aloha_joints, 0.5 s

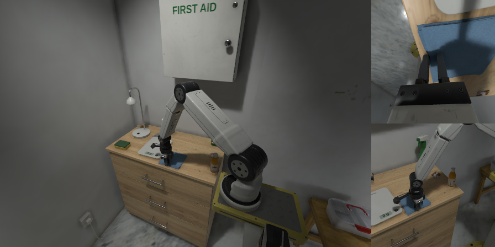R joints 26 55 98 -5 26 -22, 523 -206 836, 0 -4 -100, 2 -100 4, 15. Camera 146 396 1475, 35 -82 -46, -92 -39 0
[0.447, 0.963, 1.705, -0.086, 0.460, -0.385, 0.22]

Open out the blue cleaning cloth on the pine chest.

[0.447, 0.962, 1.705, -0.086, 0.460, -0.386, 0.01]
